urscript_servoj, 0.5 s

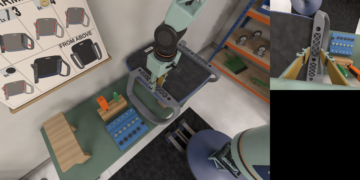R joints 74 43 120 0 17 17, 214 -631 237, 0 0 -100, 100 -1 0, 46. Torso joints 155. Base. Camera 544 -409 841, -31 -39 -87, -78 63 -1
servoj([1.2867, 0.7450, 2.0923, 0.0018, 0.3044, 0.2944])
rq_move(188)
set_torso([0.155])
set_base([0.000, 0.000, 0.0000])

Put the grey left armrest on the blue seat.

servoj([1.2930, 0.7462, 2.0973, 0.0435, 0.2924, 0.2404])
rq_move(173)
set_base([0.000, 0.000, -0.0001])
